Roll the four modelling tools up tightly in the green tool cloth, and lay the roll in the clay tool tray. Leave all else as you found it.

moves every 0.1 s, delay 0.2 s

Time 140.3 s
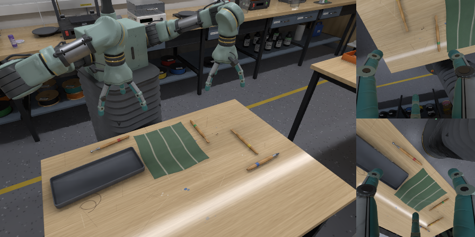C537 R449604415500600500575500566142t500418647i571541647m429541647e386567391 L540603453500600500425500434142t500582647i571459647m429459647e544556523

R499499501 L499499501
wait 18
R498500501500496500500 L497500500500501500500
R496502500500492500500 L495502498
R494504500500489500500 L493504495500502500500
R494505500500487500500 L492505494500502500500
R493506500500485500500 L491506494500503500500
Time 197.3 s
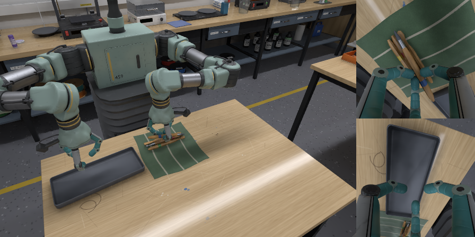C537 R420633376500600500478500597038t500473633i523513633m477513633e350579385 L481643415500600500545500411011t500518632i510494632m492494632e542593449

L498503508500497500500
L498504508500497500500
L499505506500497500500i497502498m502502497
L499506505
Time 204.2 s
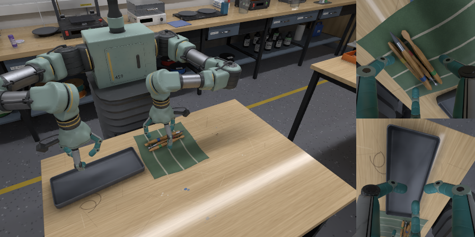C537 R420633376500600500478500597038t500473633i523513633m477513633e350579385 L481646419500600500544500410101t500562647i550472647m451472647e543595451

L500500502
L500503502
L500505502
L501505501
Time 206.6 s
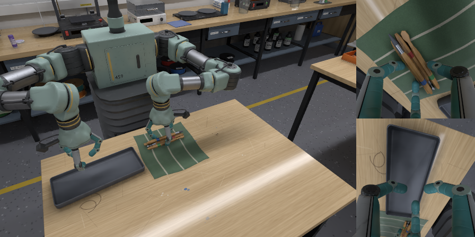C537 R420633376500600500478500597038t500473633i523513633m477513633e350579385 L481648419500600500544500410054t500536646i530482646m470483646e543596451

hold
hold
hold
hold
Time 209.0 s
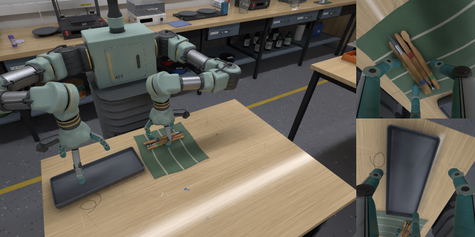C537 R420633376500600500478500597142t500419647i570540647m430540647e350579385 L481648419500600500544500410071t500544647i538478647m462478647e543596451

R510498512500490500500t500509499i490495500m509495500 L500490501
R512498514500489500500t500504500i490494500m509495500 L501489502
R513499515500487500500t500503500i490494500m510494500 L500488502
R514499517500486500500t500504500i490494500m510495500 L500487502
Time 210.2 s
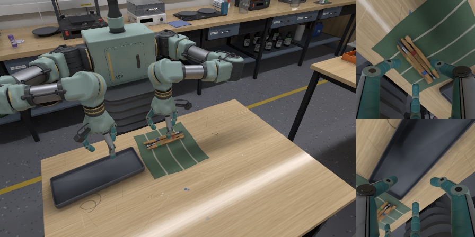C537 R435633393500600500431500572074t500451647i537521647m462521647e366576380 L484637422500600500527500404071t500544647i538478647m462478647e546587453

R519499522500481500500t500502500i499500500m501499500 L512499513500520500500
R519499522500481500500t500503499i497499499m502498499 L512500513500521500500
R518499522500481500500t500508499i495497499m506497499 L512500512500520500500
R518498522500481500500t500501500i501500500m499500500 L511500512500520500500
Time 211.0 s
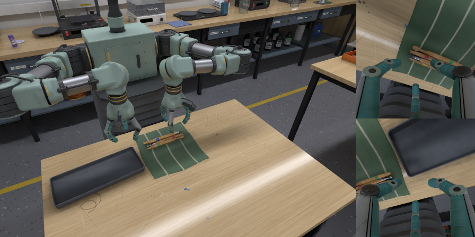C537 R449633409500600500405500531065t500459647i535520647m465520647e386574378 L493638430500600500475500403071t500544647i538478647m462478647e555584463

R515507515500484500500 L509501510500517500500
R514510512500486500500 L508502509500516500500
R512513509500491500500 L506504508500514500500
R510513507 L504506506500512499500
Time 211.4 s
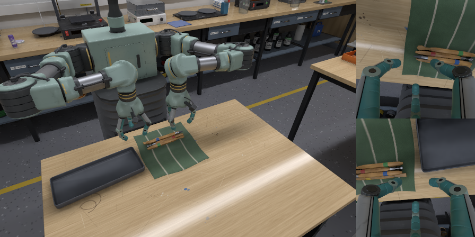C537 R455636414500600500400500510066t500459647i535520647m464520647e395575378 L497639434500600500454500411071t500544647i538478647m462478647e558582468

R508512505 L501507503
R507510504 L500506501500503500500
R504506503 L499504501
R502502502
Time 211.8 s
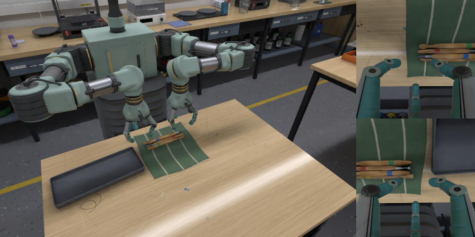C537 R459641416500600500400500506066t500459647i535520647m464520647e400578378 L498641435500600500445500417071t500544647i538478647m462478647e559583469

hold
hold
hold
hold
hold
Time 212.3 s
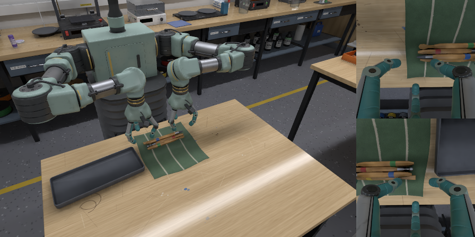C537 R460642416500600500400500506066t500459647i535520647m464520647e401578378 L498642435500600500445500417071t500544647i538478647m462478647e559584469

L498499500
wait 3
Lt500492500i493504500m504502500
Lt500492503i495503502
Li495503502
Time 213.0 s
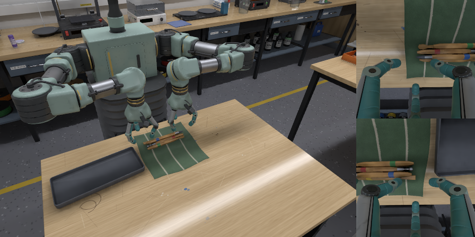C537 R460642416500600500400500506066t500459647i535520647m464520647e401578378 L498642435500600500445500417069t500542647i537479647m463479647e559584469

Lt500493503i495503502
Lt500489501i494503502
Lt500488500i494504502
Lt500486499i493504501
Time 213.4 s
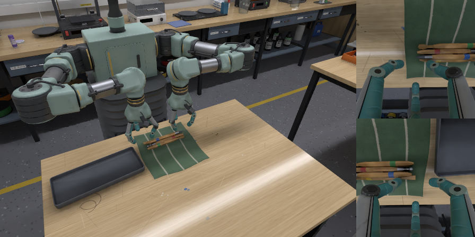C537 R460642416500600500400500506066t500459647i535520647m464520647e401578378 L498642435500600500445500417054t500531650i530483650m466480647e559584469

Lt500485497i491505499
Lt500487497i490506498
Li490506498
Li491505498
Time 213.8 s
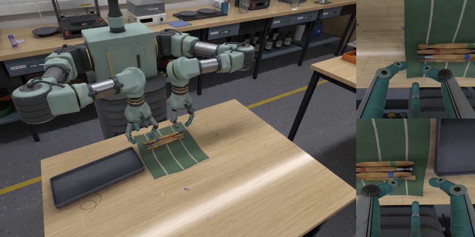C537 R460642416500600500400500507066t500459647i535520647m464520647e401578378 L498642435500600500445500417035t500513648i521488650m466480647e559584469

Li491505498
Li493504498
Rt500504500i497499500m501499500
Rt500502501i498499501
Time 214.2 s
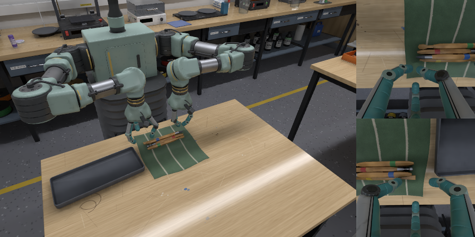C537 R460642416500600500400500506066t500459647i535520647m464520647e401578378 L498642435500600500445500417025t500510647i511494648m466480647e559584469

Rt500502501
Rt500502501i498499501
Rt500502501
Rt500502501
Rt500502501i498499501
Rt500502501
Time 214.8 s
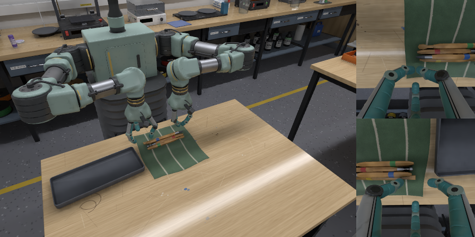C537 R460642416500600500400500506059t500464649i532518648m465520647e401578378 L498642435500600500445500417024t500510647i509495647m466480647e559584469

Rt500502501
Rt500502501i498499501
Rt500502501
Rt500502501
Rt500503500i498499500
Rt500504500i498499501
Rt500515498i493496501
R499500501t500515498i492495500
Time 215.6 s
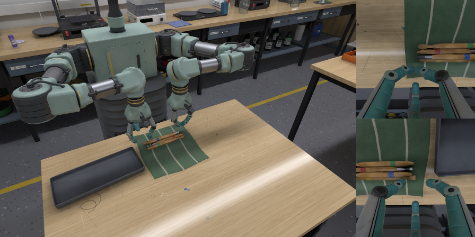C537 R460642416500600500400500506054t500469650i529517650m465520647e401578378 L498642435500600500445500417024t500510647i509495647m466480647e559584469

R499501500t500515497i491495499
Rt500511498i490494498
Rt500507498i490494498
R500499501i490494498
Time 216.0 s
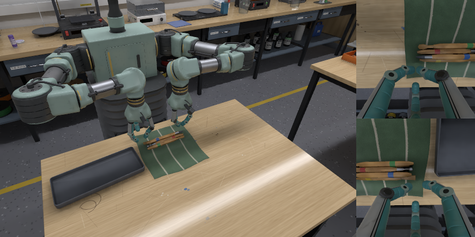C537 R460642416500600500400500506034t500487648i519511650m465520647e401579378 L498642435500600500445500417024t500510647i509495647m466480647e559584469

Ri492496498
hold
Ri498499499
hold
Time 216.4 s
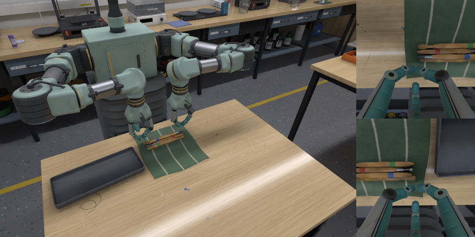C537 R460642416500600500400500507024t500490646i509506647m465520647e401579378 L498642435500600500445500417024t500510647i509495647m466480647e559584469

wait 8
R499500501 L499500501
R499501501 L499502501
R499503501 L499504501
R499504500 L499505501
R500505500 L499505501
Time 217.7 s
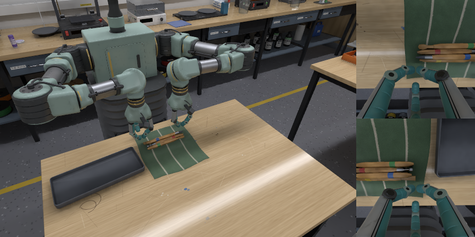C537 R460643416500600500400500507024t500490646i509505647m465520647e401579378 L498643435500600500445500417024t500510647i509495647m466480647e559584469

R500505500 L499505501
R500505501 L500505500
R499505501 L500505500
R499505501 L500505500
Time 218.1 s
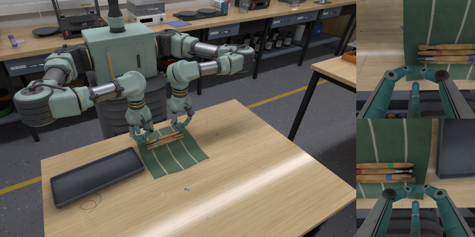C537 R460645416500600500400500507024t500490646i509505647m465520647e401581378 L498645435500600500445500417024t500510647i509495647m466480647e559586469

R499504500 L500505501
R500503500 L500504501
R500503500 L499503501
hold
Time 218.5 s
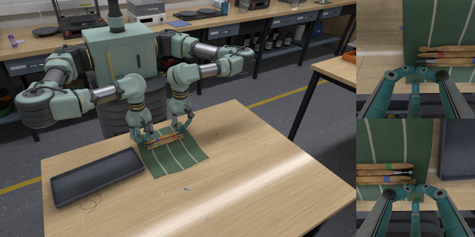C537 R460647416500600500400500506024t500490646i509505647m465520647e401582378 L498648435500600500445500417024t500510647i509495647m466480647e559587469

L499500501
hold
hold
R499500501 L499501501
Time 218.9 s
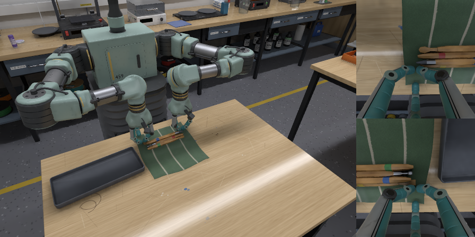C537 R460648416500600500400500506024t500490646i509505647m465520647e401583378 L498648435500600500445500417023t500510647i509495647m466480647e559588469

R499501501 L499502500
hold
hold
hold
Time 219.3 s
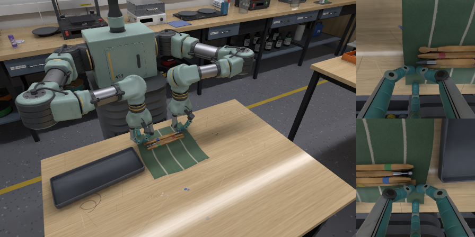C537 R460648416500600500400500506023t500490646i509505647m466519647e401583378 L498648435500600500445500417023t500510647i508495647m466480646e559588469

Lm506504501
Lm505504502
Lm505504502
Lm505504502
Lm505504502
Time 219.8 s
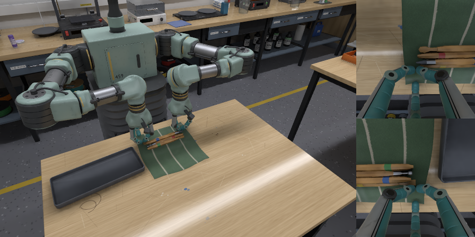C537 R460648416500600500400500506023t500490646i509505647m466519647e401583378 L498648435500600501445500417021t500510647i508495647m469481648e559588469

Lm505504502
Lm505504502
Lm505504502
Lm506504501
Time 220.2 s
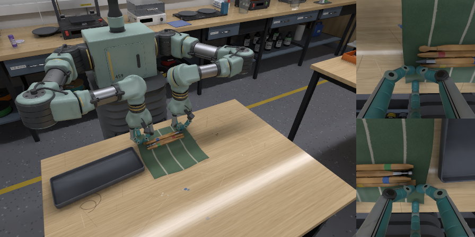C537 R460648416500600500400500506023t500490646i509505647m466519647e401583378 L498648435499600501445501417020t500510647i508495647m471483650e559588469

Lm507505500
Lm508506500
Lm508506499
Lm508505499
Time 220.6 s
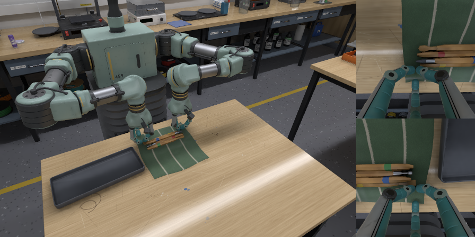C537 R460648416500600500400500507023t500490646i509505647m466519647e401583378 L498647435499600502445501417017t500510647i508495647m474484650e559588469

Lm508505499
Lm508505499
Lm508505499
Lm508505499
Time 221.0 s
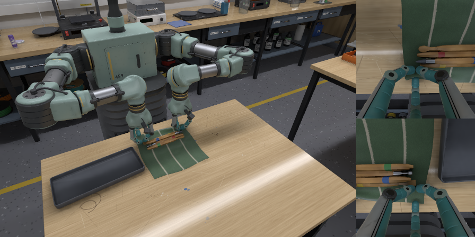C537 R460648416500600501400500507023t500491646i509505647m466519647e401583378 L498648435499600501445501417011t500510647i508495647m482490649e559588469

Lm508505499
hold
hold
hold
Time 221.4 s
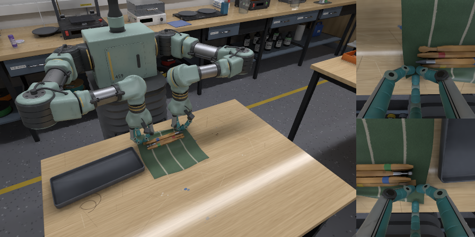C537 R460648416500600501400500507023t500490646i508505647m466519647e401583378 L498648435500600500445500417004t500510647i509496647m491495647e559588469

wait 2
Rm503499500
Rm506497502
hold
Rm506497502
Rm506497502
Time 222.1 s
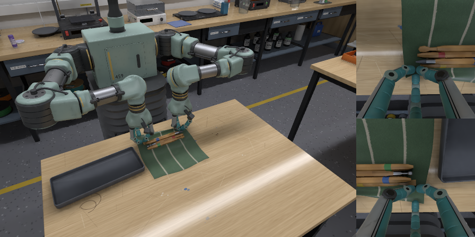C537 R460648416500600501400500506021t500490646i509505647m468518648e401583378 L498648435500600500445500417004t500510647i509496647m491495647e559588469

Rm506497502
Rm506497502
Rm507497501
Rm508496500
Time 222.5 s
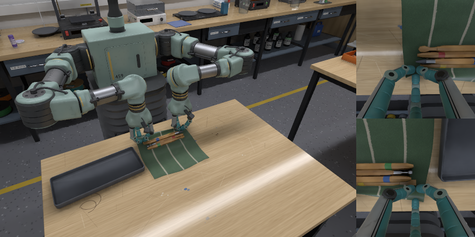C537 R460648416500600501400500506019t500490646i509505647m472516650e401583378 L498648435500600500445500417004t500510647i509496647m492496647e559588469

Rm509495499
Rm509495499
Rm509495499
Rm509495499
